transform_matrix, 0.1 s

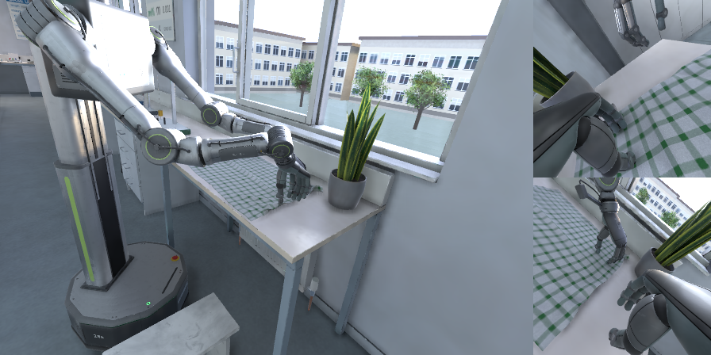R 778 -199 954, -3 -5 -100, 57 82 -5, 44, tips 18 25 148, 25 87 149, 5 87 149, -15 88 145, -33 90 130. L 800 51 872, 1 -1 -100, -74 67 -1, 45, tips 18 -24 148, 25 -87 149, 5 -87 149, -15 -88 145, -33 -91 130. Camera 738 -1000 1380, -4 91 -41, 99 8 9
right matrix: -0.820 0.572 -0.028 0.778 0.573 0.819 -0.046 -0.199 -0.004 -0.053 -0.999 0.954; gripper: 0.044; thumb: 0.018 0.025 0.148; index: 0.025 0.087 0.149; middle: 0.005 0.087 0.149; ring: -0.015 0.088 0.145; little: -0.033 0.090 0.130
left matrix: -0.669 -0.744 0.007 0.800 -0.744 0.669 -0.007 0.051 0.001 -0.010 -1.000 0.872; gripper: 0.045; thumb: 0.018 -0.024 0.148; index: 0.025 -0.087 0.149; middle: 0.005 -0.087 0.149; ring: -0.015 -0.088 0.145; little: -0.033 -0.091 0.130

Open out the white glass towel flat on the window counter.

right matrix: -0.820 0.572 -0.028 0.778 0.573 0.819 -0.046 -0.199 -0.004 -0.054 -0.999 0.954
left matrix: -0.668 -0.744 0.007 0.799 -0.744 0.668 -0.007 0.051 0.001 -0.010 -1.000 0.870; middle: 0.004 -0.086 0.150
